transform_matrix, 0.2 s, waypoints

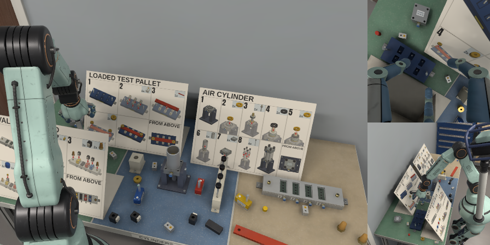R 434 190 153, 27 14 -95, 6 -99 -13, 86, tips 0 -51 147, 44 25 146, -44 26 147. Base. Camera -355 -417 979, 72 18 -67, 25 -97 0
matrix: 0.960 0.065 0.273 0.434 0.028 -0.990 0.138 0.190 0.279 -0.125 -0.952 0.153; gripper: 0.086; thumb: 0.000 -0.051 0.147; index: 0.044 0.025 0.146; middle: -0.044 0.026 0.147
base: 0.000 0.000 0.000

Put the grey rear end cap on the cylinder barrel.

matrix: 0.921 0.180 0.345 0.480 0.125 -0.976 0.176 0.275 0.368 -0.119 -0.922 0.128; thumb: 0.000 -0.051 0.146; index: 0.045 0.026 0.147
